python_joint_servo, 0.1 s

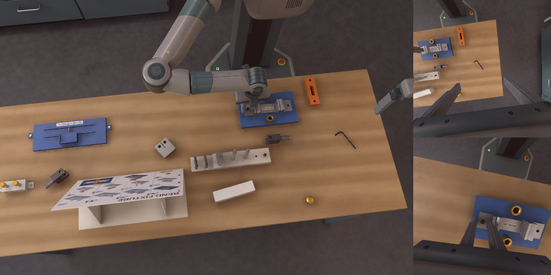R joints 82 42 -92 129 -99 88 -95, 456 -167 49, -1 0 -100, -4 100 0, 27. L joints 117 36 -95 81 -70 105 -133, 644 248 376, 0 0 -100, 0 100 0, 128. Torso joints 680. Base. Camera 1017 -410 1413, -32 4 -95, 12 99 0
right.servo_j([1.428, 0.729, -1.604, 2.255, -1.731, 1.543, -1.656])
right.gripper.move(0.027)
left.servo_j([2.048, 0.626, -1.651, 1.415, -1.216, 1.825, -2.323])
left.gripper.move(0.128)
torso.move(0.680)
base.move(0.000, 0.000, 0.000)

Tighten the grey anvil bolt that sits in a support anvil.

right.servo_j([1.423, 0.728, -1.601, 2.256, -1.736, 1.544, -1.604])
left.servo_j([2.049, 0.626, -1.651, 1.417, -1.216, 1.825, -2.321])
